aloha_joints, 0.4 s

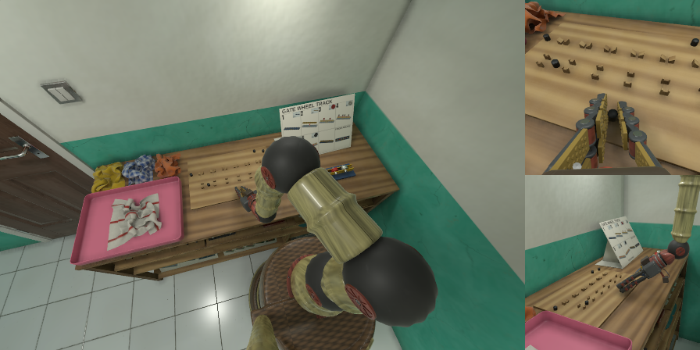R joints -19 -4 81 98 -1 -48 0, 510 168 39, 74 27 -62, 34 -94 0, 14. Torso joints 257. Base. Camera 42 176 933, 50 -13 -85, -25 -97 0
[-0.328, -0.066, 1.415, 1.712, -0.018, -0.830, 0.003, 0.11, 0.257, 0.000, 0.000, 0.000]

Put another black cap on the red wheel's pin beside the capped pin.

[-0.314, -0.134, 1.349, 1.790, -0.012, -0.733, -0.001, 0.07, 0.257, 0.000, 0.000, 0.000]
